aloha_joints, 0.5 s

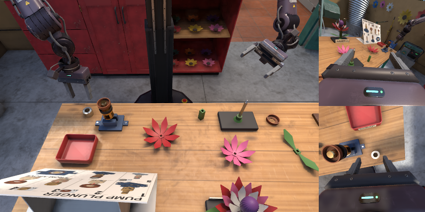R joints 64 71 -106 104 -43 -23 -52, 397 -346 136, 19 -3 -98, -22 -98 -2, 66. L joints -25 65 -25 78 5 68 -125, 365 347 208, 55 -83 -7, -80 -55 26, 110. Torso joints 900. Base. Camera 927 -45 678, -64 1 -77, 6 100 -4
[-0.431, 1.128, -0.432, 1.355, 0.094, 1.185, -2.186, 1.00, 1.122, 1.238, -1.844, 1.820, -0.746, -0.409, -0.906, 0.60, 0.900, 0.000, 0.000, 0.000]

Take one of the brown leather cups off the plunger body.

[-0.431, 1.130, -0.432, 1.356, 0.093, 1.182, -2.184, 1.00, 1.132, 1.269, -1.807, 2.085, -0.554, -0.736, -1.024, 0.60, 0.899, 0.000, 0.000, 0.000]
